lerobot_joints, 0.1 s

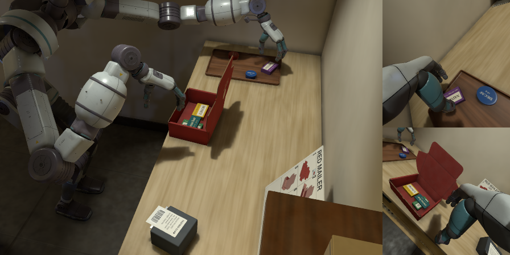R joints 73 47 -25 133 54 -101 38, 618 -201 1030, 0 0 -100, 97 25 0, 101, tips 22 -2 154, 30 118 155, 6 119 155. L joints 93 33 -27 47 58 -72 -29, 987 459 910, 0 0 -100, -92 40 0, 71, tips 21 -12 154, 30 -104 155, 5 -104 155. Torso joints 401. Base. Camera 969 -1324 1979, -15 72 -67, 97 23 2
{"right_j1.pos": 73.3, "right_j2.pos": 47.5, "right_j3.pos": -25.4, "right_j4.pos": 132.8, "right_j5.pos": 54.5, "right_j6.pos": -101.1, "right_j7.pos": 38.3, "right_grip.pos": 85, "right_thumb_x.pos": 22.0, "right_thumb_y.pos": -2.4, "right_thumb_z.pos": 153.7, "right_index_x.pos": 29.6, "right_index_y.pos": 118.5, "right_index_z.pos": 154.6, "right_middle_x.pos": 6.0, "right_middle_y.pos": 118.8, "right_middle_z.pos": 154.8, "left_j1.pos": 93.4, "left_j2.pos": 33.3, "left_j3.pos": -27.2, "left_j4.pos": 47.5, "left_j5.pos": 58.1, "left_j6.pos": -71.9, "left_j7.pos": -29.2, "left_grip.pos": 60, "left_thumb_x.pos": 21.2, "left_thumb_y.pos": -11.8, "left_thumb_z.pos": 153.5, "left_index_x.pos": 29.9, "left_index_y.pos": -103.6, "left_index_z.pos": 154.7, "left_middle_x.pos": 5.3, "left_middle_y.pos": -103.8, "left_middle_z.pos": 154.8, "t1.pos": 401.4, "forward.pos": 0.0, "left.pos": 0.0, "turn_left.pos": 0.0}

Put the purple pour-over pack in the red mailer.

{"right_j1.pos": 73.3, "right_j2.pos": 47.4, "right_j3.pos": -25.5, "right_j4.pos": 132.7, "right_j5.pos": 54.4, "right_j6.pos": -101.1, "right_j7.pos": 38.3, "right_grip.pos": 85, "right_thumb_x.pos": 21.9, "right_thumb_y.pos": -2.3, "right_thumb_z.pos": 153.7, "right_index_x.pos": 29.5, "right_index_y.pos": 118.5, "right_index_z.pos": 154.6, "right_middle_x.pos": 6.1, "right_middle_y.pos": 118.6, "right_middle_z.pos": 154.8, "left_j1.pos": 92.3, "left_j2.pos": 33.3, "left_j3.pos": -26.9, "left_j4.pos": 47.0, "left_j5.pos": 58.5, "left_j6.pos": -71.0, "left_j7.pos": -30.5, "left_grip.pos": 60, "left_thumb_x.pos": 21.3, "left_thumb_y.pos": -11.3, "left_thumb_z.pos": 153.7, "left_index_x.pos": 29.9, "left_index_y.pos": -103.8, "left_index_z.pos": 154.7, "left_middle_x.pos": 5.4, "left_middle_y.pos": -103.5, "left_middle_z.pos": 155.0, "t1.pos": 401.4, "forward.pos": 0.1, "left.pos": 0.0, "turn_left.pos": 0.0}
